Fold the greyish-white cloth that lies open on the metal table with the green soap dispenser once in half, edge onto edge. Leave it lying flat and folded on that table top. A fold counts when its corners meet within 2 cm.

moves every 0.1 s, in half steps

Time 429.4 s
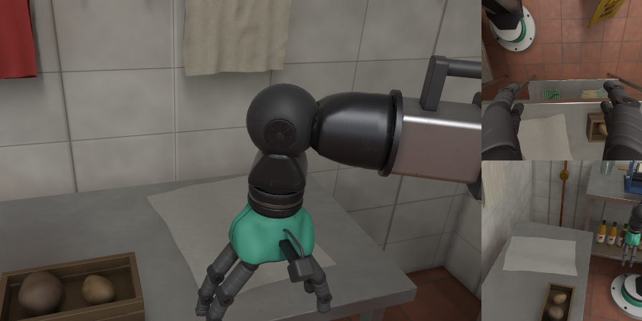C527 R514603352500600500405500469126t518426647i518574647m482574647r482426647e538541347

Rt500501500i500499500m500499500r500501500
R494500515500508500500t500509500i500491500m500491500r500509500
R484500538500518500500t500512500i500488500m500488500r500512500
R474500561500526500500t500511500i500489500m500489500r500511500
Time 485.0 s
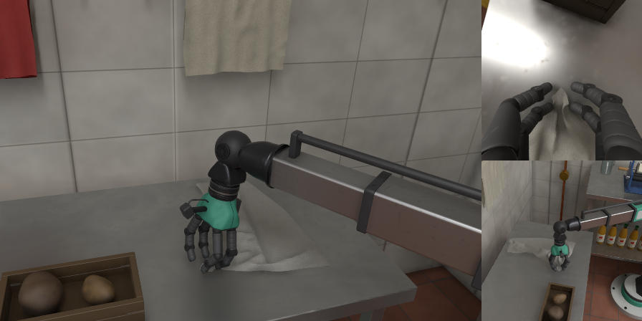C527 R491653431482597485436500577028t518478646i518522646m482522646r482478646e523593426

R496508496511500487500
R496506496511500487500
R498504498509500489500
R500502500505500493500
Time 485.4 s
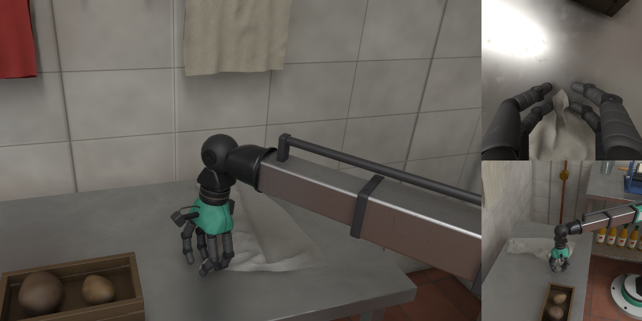C527 R491654431491599493436500577028t518478646i518522646m482522646r482478646e518593422

hold
hold
Rt500505500i500496500m500496500r500504500
hold
Rt500505500i500495500m500496500
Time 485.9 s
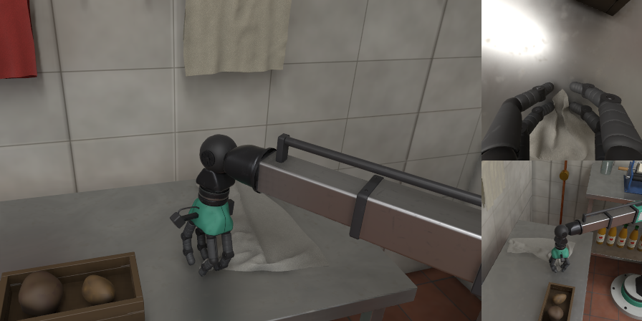C527 R491654431491599493436500577024t518481646i518520646m482520646r482479646e517593421

Rt500505500i500495500m500496500r500504500
Rt500504500i500496500m500496500
Rt500505500i500495500m500496500r500503500
Rt500505500i500495500m500496500r500503500
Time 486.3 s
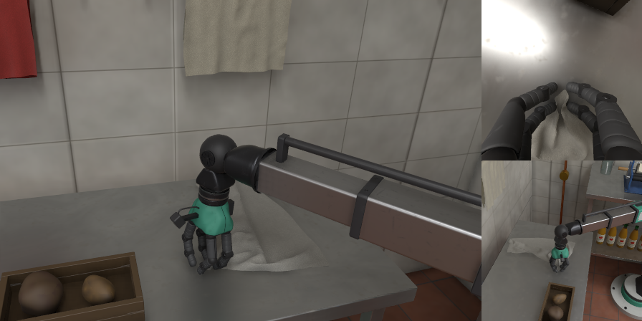C527 R491654431491599493436500577011t518487646i518514646m482516646r482484646e517593422

Rt500504500i500495500m500496500r500503500
Rt500505500i500495500m500496500r500503500
Rt500505500i500495500m500496500r500503500
Rt500505500i500495500m500496501r500503501
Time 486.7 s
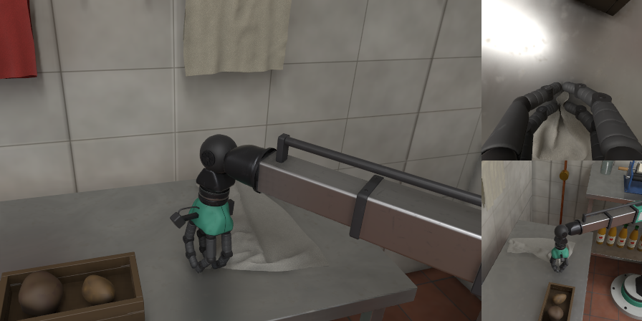C527 R491654431491599493436500577000t518493646i518509647m482511646r482487646e517593422

Rt500505500i500495500m500496501r500503501
Rt500505500i500494500m500496501r500504501
Rt500505499i500493499m500495500r500505500
Rt500505499i500492499m500494500r500505500
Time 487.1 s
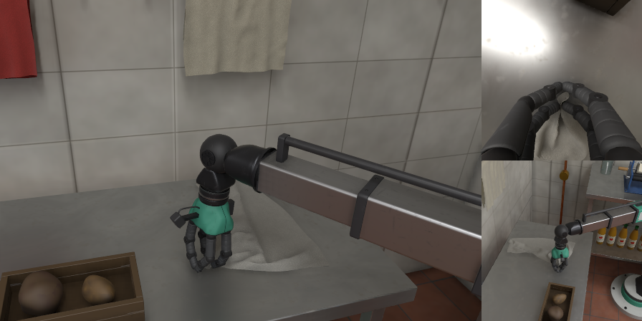C527 R491654431491599493436500577000t518495648i518508649m482507647r482490647e517593421

Ri500492498m500494500r500506500
Rm500494500
Rm500494499r500507499
Rt500506497i500492496m500496498r500504498
Rt500514493i500479490m500484492r500516493
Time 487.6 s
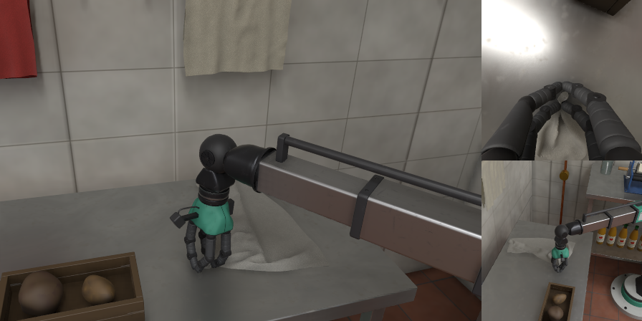C527 R491654431492599494436500577000t518495649i518507649m482506648r482491648e517593421

Rt500523486i500467479m500471482r500529483
Rt500531479i500456467m500461472r500540473
Rm500461472
hold
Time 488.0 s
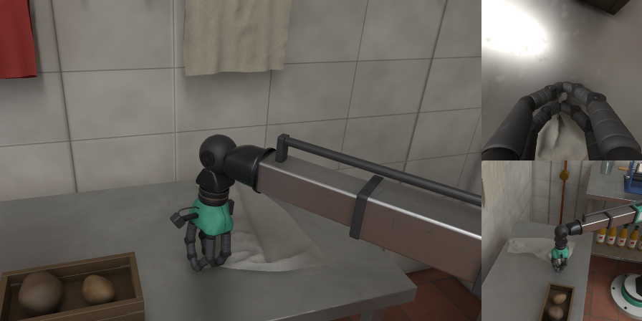C527 R491654431492599493436500577000t518497647i518506649m482502645r482494646e517593421

Rr500537474
Rm500465474r500536475
hold
R498500500500500500500
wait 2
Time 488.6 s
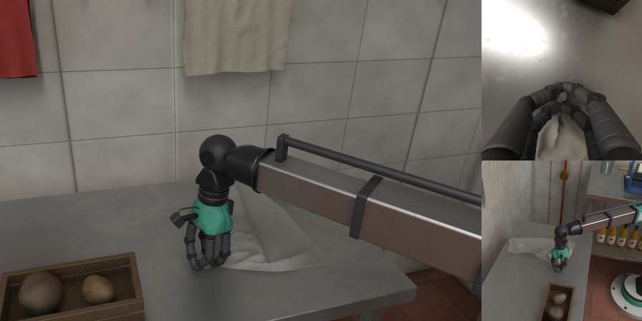C527 R491654431492599493436500577000t518497647i518506649m482503645r482494646e517593421

hold
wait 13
R502498502493500509500
R504492504486500518500
R507486507481500526500
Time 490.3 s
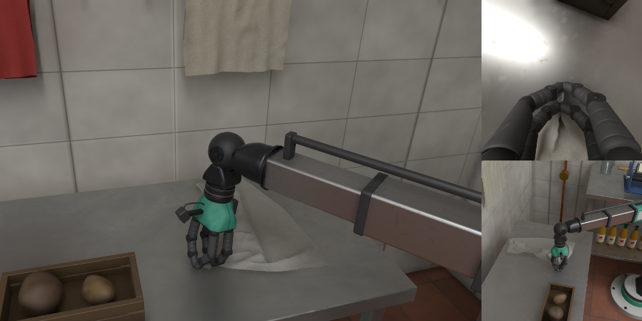C527 R491653432483598486436500577000t518497647i518506649m482503645r482493646e520593424

R507480511477502529500r500537474
R510476515475504529500
R508472515477506529500
R507474513482506524500
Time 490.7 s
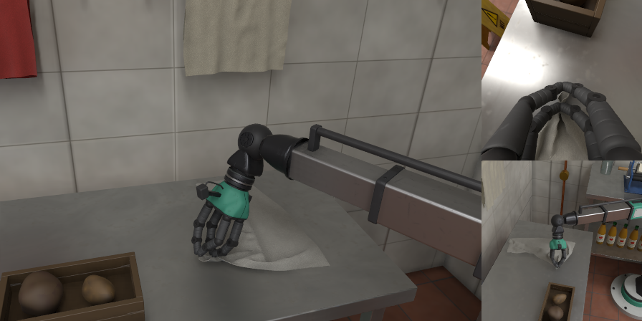C527 R493647434462588471439500579000t518497647i518506649m482503645r482493646e533593435

R505480512490506515500
R503488508495504509500
hold
hold
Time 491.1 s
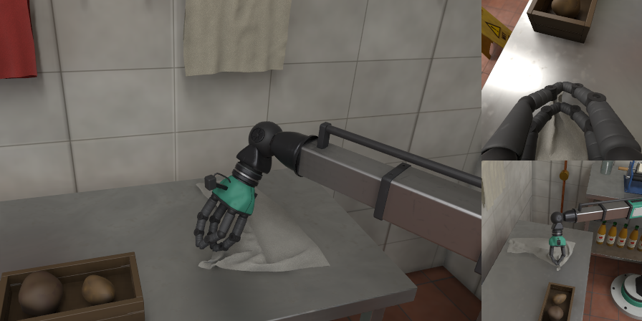C527 R493645436457584469441500581000t518497647i518506649m482503645r482493646e538593438

Rt500498499i500498498m500502501r500499500
Rt500497499i500499498m500503501r500498501
Rt500499498i500497497m500500499r500500499
Rt500503498i500494497m500496498r500505498
Rt500503498i500495497m500497498r500504498
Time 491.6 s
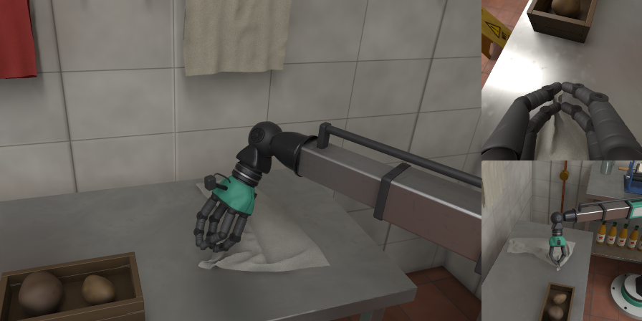C527 R493645436457585469441500581000t518494646i518507647m482505646r482492646e538593438

Rt500493500i500506499m500507500r500495500
Rt500480501i500519500m500520501r500482501
Rt500479501i500525501m500526501r500477501
Rt500482500i500520500
